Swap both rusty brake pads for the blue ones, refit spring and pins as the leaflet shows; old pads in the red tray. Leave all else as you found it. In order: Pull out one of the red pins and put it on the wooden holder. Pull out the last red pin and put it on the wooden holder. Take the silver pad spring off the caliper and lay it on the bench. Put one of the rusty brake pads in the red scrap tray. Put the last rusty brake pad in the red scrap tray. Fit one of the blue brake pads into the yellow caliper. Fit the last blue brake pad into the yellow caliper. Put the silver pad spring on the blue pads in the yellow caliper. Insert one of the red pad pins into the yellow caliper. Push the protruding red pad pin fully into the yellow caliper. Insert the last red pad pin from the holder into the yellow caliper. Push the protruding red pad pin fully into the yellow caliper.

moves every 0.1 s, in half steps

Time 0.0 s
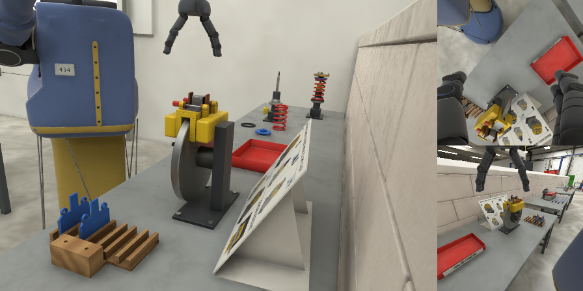C519 R481511539500600500595500531152t500408677i515590678m485590678e395423471

R498498501
hold
R497498497 B499501502
R496498493500502500500 B498501503
R494498489 B498501504
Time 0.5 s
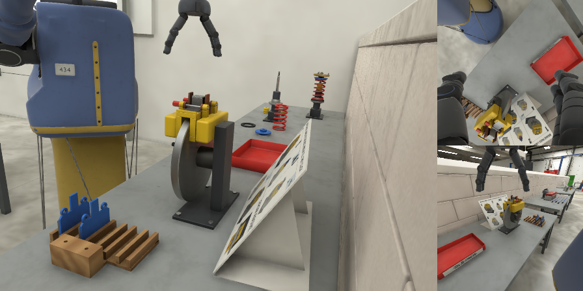C519 R481511539500600500595500531152t500408677i515590678m485590678e395424471

R491498486500502500500 B497502506
R491498479500504500500 B496503508
R491498476 B496503510
R490498475500504500500e479496484 B495504511
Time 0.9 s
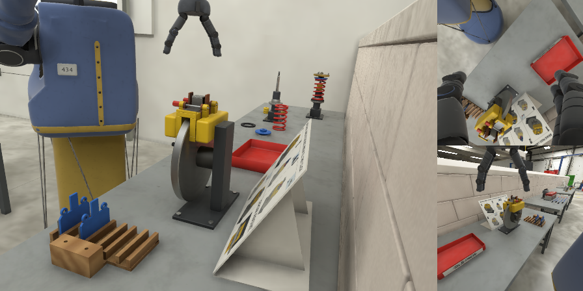C519 R480511539500600500595500531152t500408677i515590678m485590678e396424470

R487500469500506500500 B494504512
R485498466499506498500 B494505513
R484498462499506498500 B493505515
R484498459498506501500 B493505516
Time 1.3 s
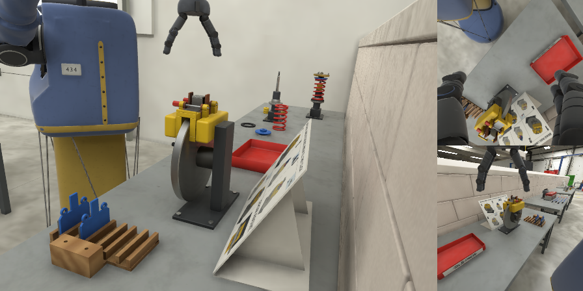C519 R480511539500600500595499530152t500408677i515590678m485590678e396424469

R483498457498506501500e470496476 B492506517
R481498456500508500500e464496472 B491507518
R480498451500508500500e463498468 B491507520
R478498448498508501500e463502468 B491507521
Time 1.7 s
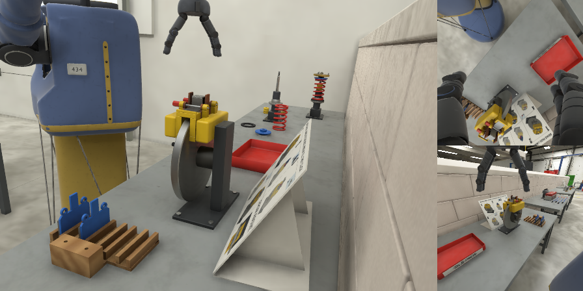C519 R480511539500600500595500530152t500408677i515590678m485590678e396424468

R478498445498508501500e462502467 B490507521
R478498445500508500500e458502465 B489507522
R478496443500510500500e457500463 B489508523
R476498439500510500500e457500463 B489508523
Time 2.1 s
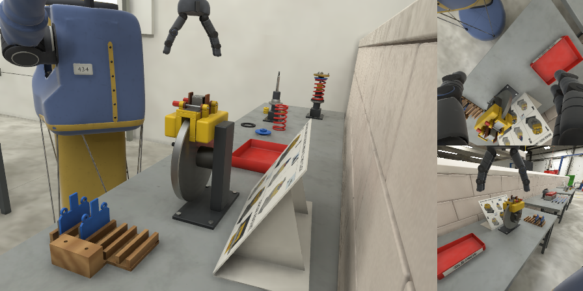C519 R480511539500600500595500530152t500408677i515590678m485590678e396424468

R477500438498510501500e455500465 B489508524
R475500438498510501500e455502465 B488508525
R476498437498510501500e452502464 B488508525
R475498438500510500500e451500463 B488509525
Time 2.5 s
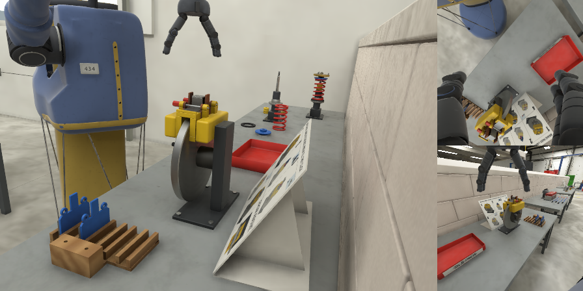C519 R480511538500600500595500530152t500408677i515590678m485590678e396424468

R475498438500510500500e451500466 B488509525
R476498437498510501500e451502466 B488508525
R476498437498510501500e452502467 B488508525
R476498437498510501500e452500467 B488509525
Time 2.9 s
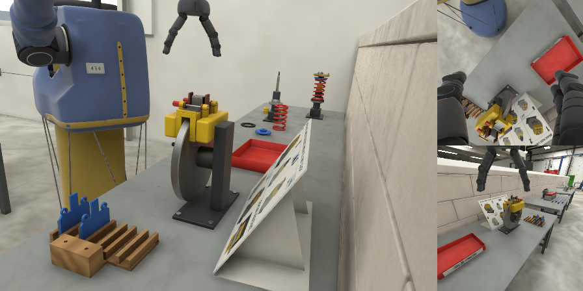C519 R480511538500600501595500530152t500408677i515590678m485590678e396424468

R476498439499510498500e452502467 B489509525
R477498441499508498500e450502468 B489508524
R477498438498508501500e452502470 B489508524
R477498441498510501500e454500473 B489508523
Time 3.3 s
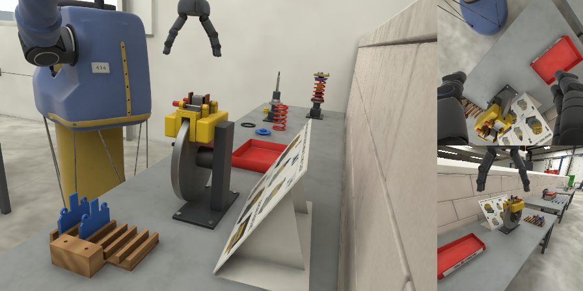C519 R480511538500600500595500531152t500408677i515590678m485590678e395424469

R478498445498510501500e454500473 B489507523
R479498447500508500500e454502473 B489507522
R479498447500508500500e456502474 B490507521
R479498450498508501500e458500478 B491507520
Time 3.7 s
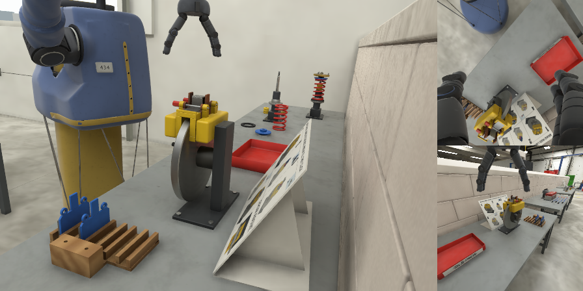C519 R480511538500600501595500531152t500408677i515590678m485590678e394424470

R482498453498508501500e462500479 B491507519
R484498456498508501500e464502478 B491507518
R482498460499506498500e465502480 B492506517
R485498463499506498500e466502481 B493505516
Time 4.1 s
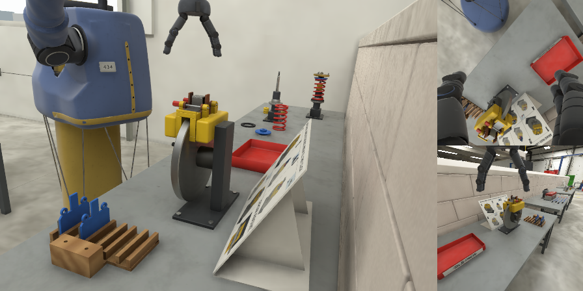C519 R480511539500600500595500531152t500408677i515590678m485590678e394424471

R485498463500506500500e469502484 B493505515
R489498468498506501500e473502486 B493505514
R488496473498504501500e477502488 B494504512
R489498478498504501500e480502488 B495503510
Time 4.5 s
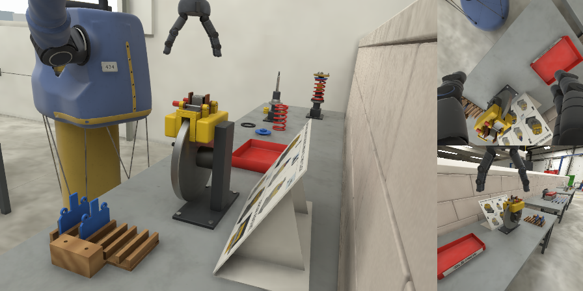C519 R480511539500600500595500531152t500408677i515590678m485590678e393424473

R491498479500504500500e480502488 B496503509
R493498482 B497503508
R495498488500502500500 B497502506
R496498493 B498501504
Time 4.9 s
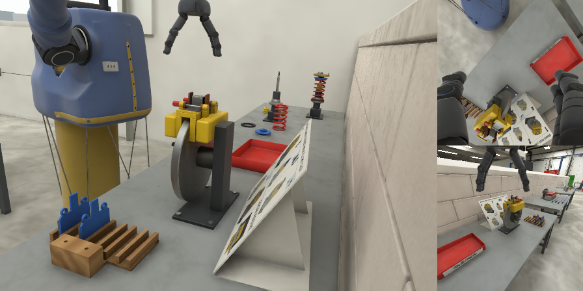C519 R481511539500600501595500531152t500408677i515590678m485590678e393424473

B499501503
R497498500
hold
hold
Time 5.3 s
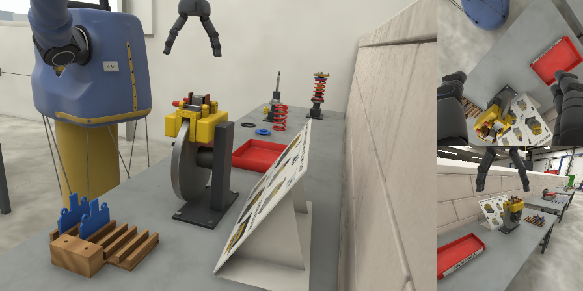C519 R480511539500600500595500531152t500408677i515590678m485590678e393424473

hold
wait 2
Re501498494
hold
R500500503e504496492
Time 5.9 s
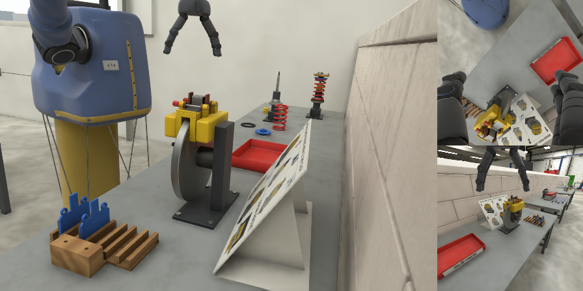C519 R480511539500600500595500532152t500408677i515590678m485590678e393424473

Re504498489
Re504494489
Re504494489
Re504492489
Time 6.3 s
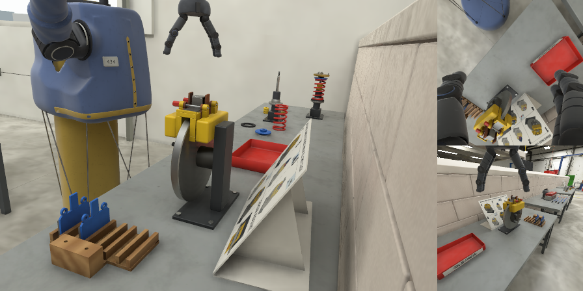C519 R480512539499600500595500531152t500408677i515590678m485590678e394422472

Re505492488
Re507492486
Re507490486
Re507488486
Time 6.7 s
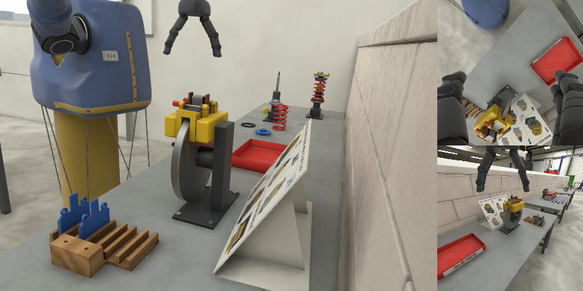C519 R480512539499600500595500531152t500408677i515590678m485590678e396419470

Re509488485
Re510488487
Re510486487
Re511484485
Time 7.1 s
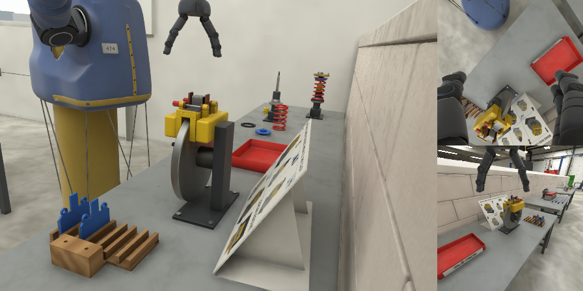C519 R480512539499600500595501532152t500408677i515590678m485590678e398415468

R500498503e511484485
Re511486485
Re511486485
Re511484485
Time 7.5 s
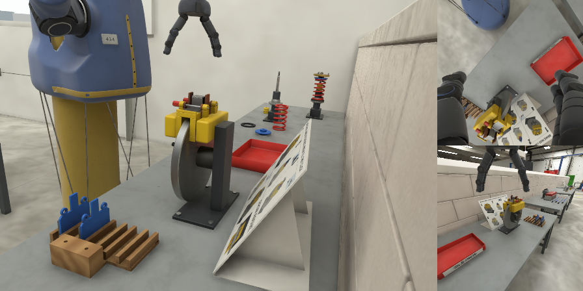C519 R480512539499600500595501532152t500408677i515590678m485590678e402410465

Re511484485
Re513484487
Re513484487
Re513486487
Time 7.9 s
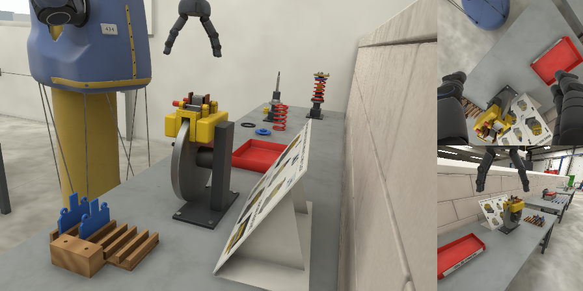C519 R480512539499600500595501532152t500408677i515590678m485590678e404407464

R500498503e511486488
Re511486488
Re511486488
Re511486488
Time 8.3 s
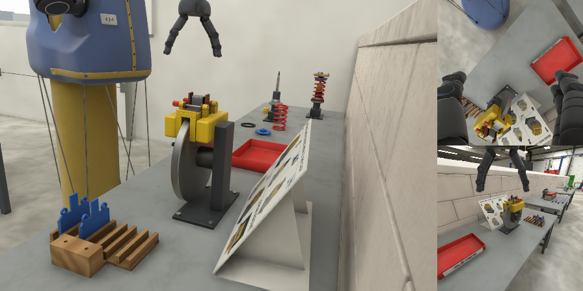C519 R480512539499600500595500532152t500408677i515590678m485590678e407403462

Re512486490
Re512486490
Re512486490
Re512486490
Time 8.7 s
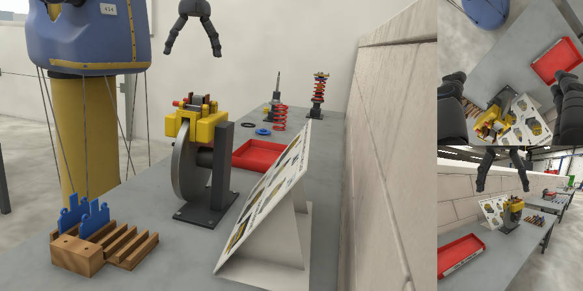C519 R480512539499600500595500532152t500408677i515590678m485590678e411399461

Re511486491
Re511488491
Re511488491
Re511486491
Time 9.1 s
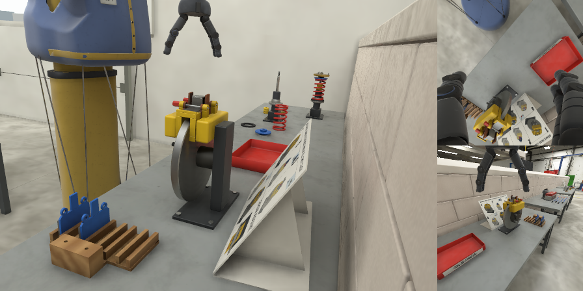C519 R480512539499600501595500532152t500408677i515590678m485590678e414395460

R500498503e511486491
Re509488492
Re508490494
Re505492493
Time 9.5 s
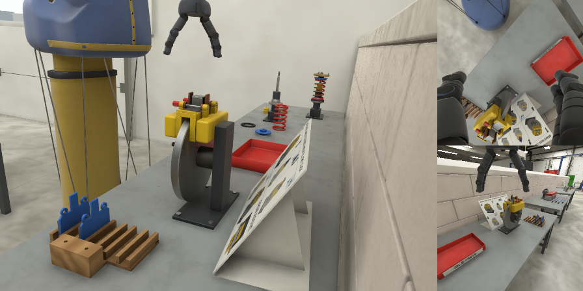C519 R480512539499600501595500532152t500408677i515590678m485590678e417392459

Re505492493
R500496503e505494493
Re503496495
Re503498495
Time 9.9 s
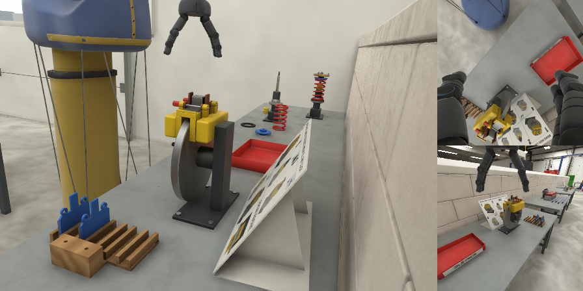C519 R481512539499600501595500532152t500408677i515590678m485590678e418390458

hold
Re502496496
hold
Re499498496
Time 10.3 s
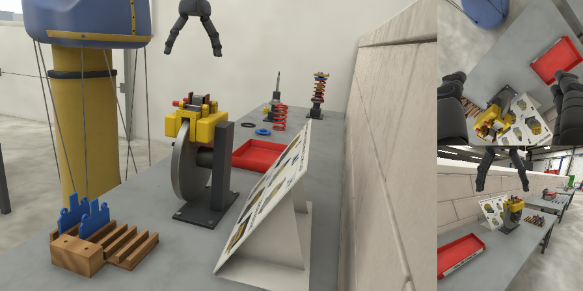C519 R480512539499600501595500532152t500408677i515590678m485590678e420388458

R498498504
hold
hold
hold
R490504485t500506500i500494500m500494500
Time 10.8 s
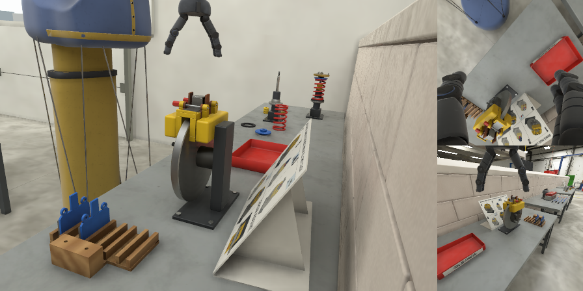C519 R480512539500600501595500532152t500408677i515590678m485590678e419388458

R478514461t500512500i500488500m500488500
R465524436t500511500i500489500m500489500e437518456
R458530418499496498500t500509499i500490499m500490499
R452534410495486491500t500507499i500489499m500489499
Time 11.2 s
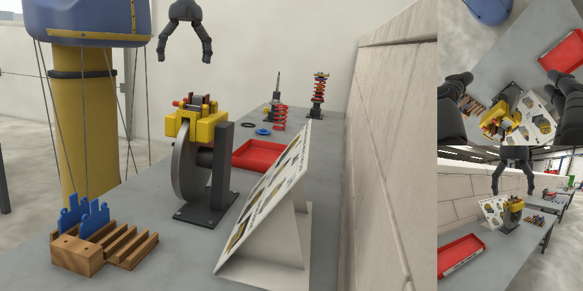C519 R473518523501600500594499534130t500423677i515575678m485575678e408391450

R449538407492476484500t500506500i500489500m500489500
R449536413485472473500t500506500i500488500m500488500e372536442
R452534420479472463500t500507500i500488500m500488500e363528450
R459526435477476459500t500508500i500488500m500488500e362532456
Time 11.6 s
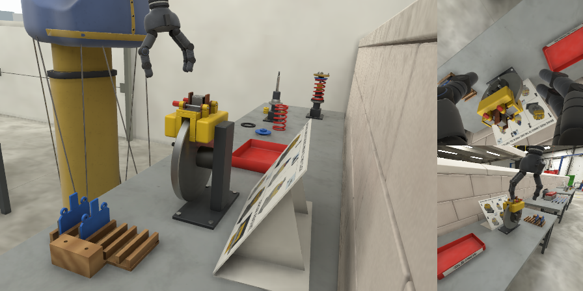C519 R463526504523597492583485553106t500431677i515560678m485560678e382398438

R464522447477480459500t500508500i500488500m500488500e362556461
R470520457478486461500t500509500i500488500m500488500e364572467
R476516465481490464500t500509500i500488500m500488500
R480512470482492468500t500510500i500488500m500488500
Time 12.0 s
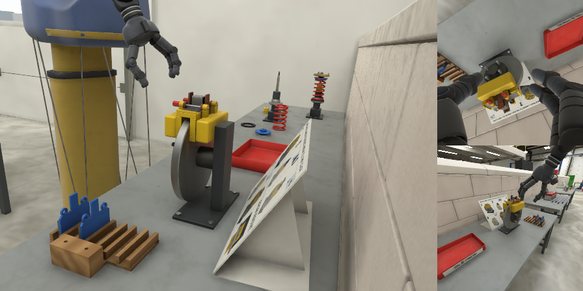C519 R458530494548586483572473564081t500442677i515545678m485545678e356410432

R483512473483492470500t500510500i500488500m500488500
R484510477485494473500t500510500i500488500m500488500
R486506483488496476500t500512500i500488500m500488500
R489504486489496478500t500512500i500488500m500488500
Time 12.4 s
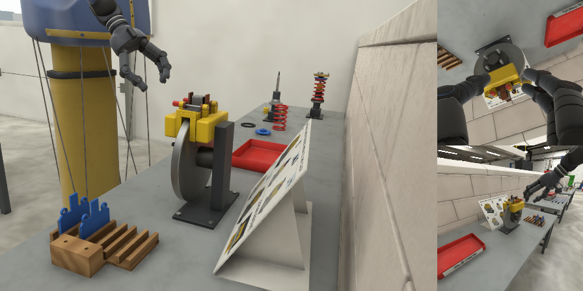C519 R455532489562575477564468570053t500455677i515531678m485531678e330427431

R491506486489496478500t500512500i500490500m500490500
R490506485489496478500t500512500i500495500m500495500
R492504484491496476500t500512500i500497500m500497500
R490504482491498476500i500499500m500499500
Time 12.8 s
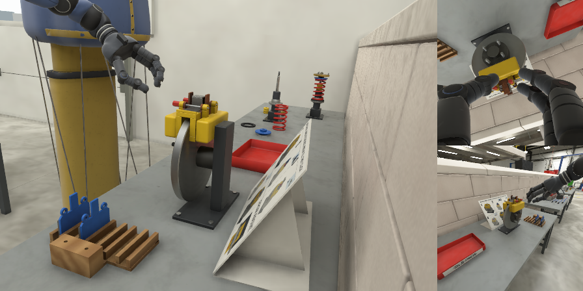C519 R453534485572564473558465573031t500470677i515524678m485524678e309440436

R490504482488498476500t500507498i500493498m500493498
R492504484488498476500t500504500i500499500m500499500
R492506484488498476500t500506498i500496499m500496499
R490508482488498473500t500500501i500502501m500502501
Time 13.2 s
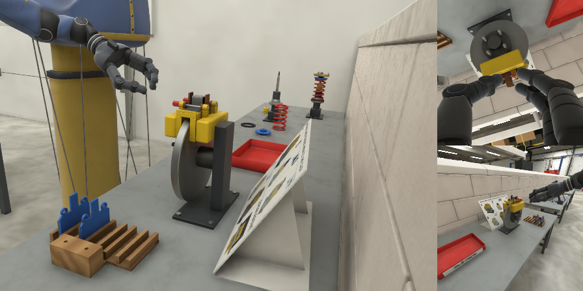C519 R450536480582548469551462577021t500477676i515520677m485520677e298451441

R487512475486498467500t500500501e486542511
R483514470482498463500e498548510
R482516466480498460500e508554509
R479518463479500455500i500501500m500501500
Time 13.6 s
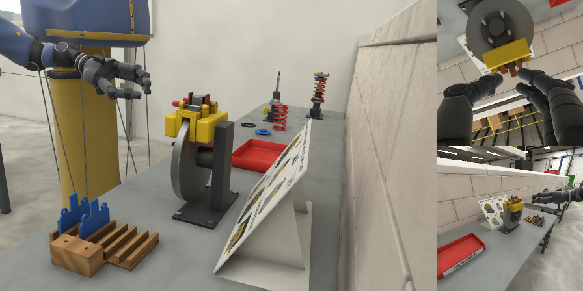C519 R446539472592521467539460583024t500476677i515522678m485522678e299461442

R479518463481502456500
R483514473485502463500e516566513
R490508482488500473500e504552515
R496502495
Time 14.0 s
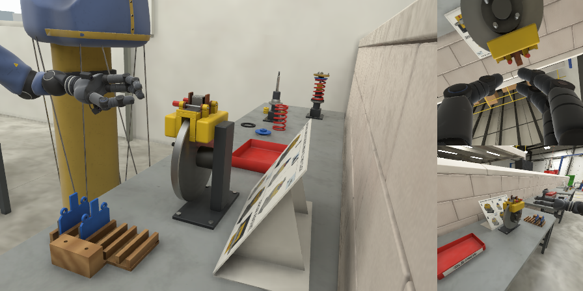C519 R444542467594502466532459586024t500476677i515522678m485522678e300469444

R500498503
R501496504499502498500
hold
hold
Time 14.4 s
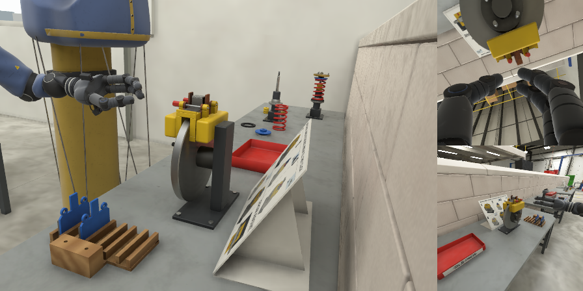C519 R444542467594500465532460586024t500476677i515522678m485522678e300471445

hold
hold
R501496507
R501494507
hold
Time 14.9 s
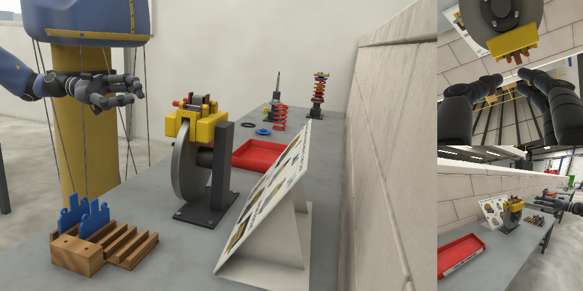C519 R444541467594500465532460586024t500476677i515522678m485522678e301471445

hold
R504498502
R522498495
R544498484
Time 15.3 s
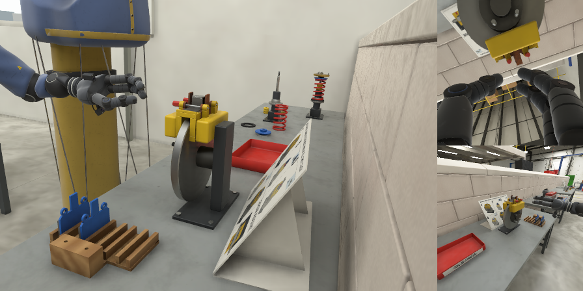C519 R447541466594500465532460586024t500476677i515522678m485522678e302472445

R566500476500498500500
R578502472e548506486
R569500474e547504487
R550498482
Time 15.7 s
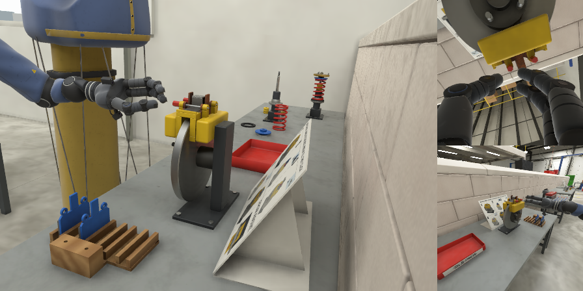C519 R462542460594500466531459586024t500476677i515522678m485522678e311474442

R523498494
hold
R498496504
hold
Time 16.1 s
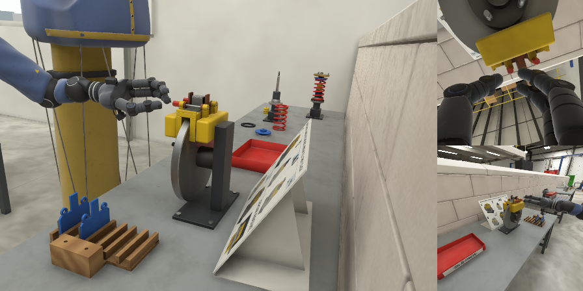C519 R464542460594500466531459586024t500476677i515522678m485523678e313474442

R504496502
R520494496493500504500
R538494489487500506500
R545494489
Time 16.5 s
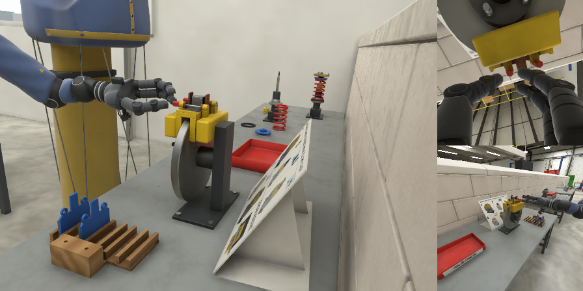C519 R469542458594500466532465588024t500476677i515522678m485522678e316474441

R539496488497500503500
R523498494e517496496
hold
hold
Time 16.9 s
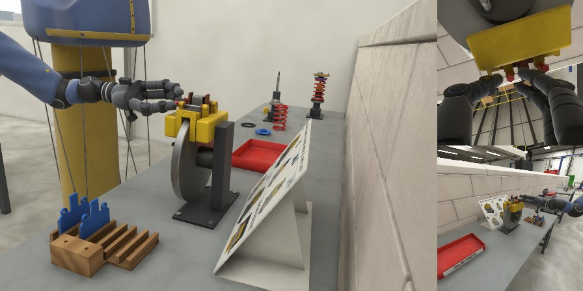C519 R473542456594501466532466588024t500476677i515522678m485522678e320474441

hold
Rt500505500i500496500m500496500
Rt500506500i500495500m500495500
Rt500506500i500495500m500495500
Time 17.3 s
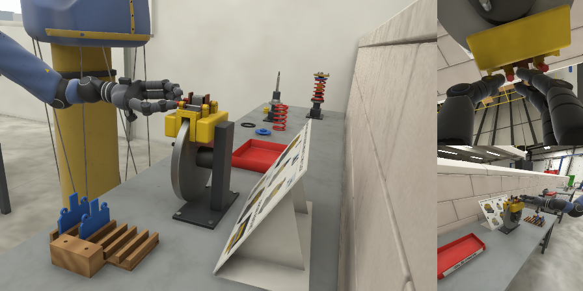C519 R473542456594501466532466588016t500480677i515519678m485519678e320474441

Rt500506500i500495500m500495500
Rt500506500i500495500m500495500
Rt500506500i500495500m500495500
Rt500500499i500495500m500495500
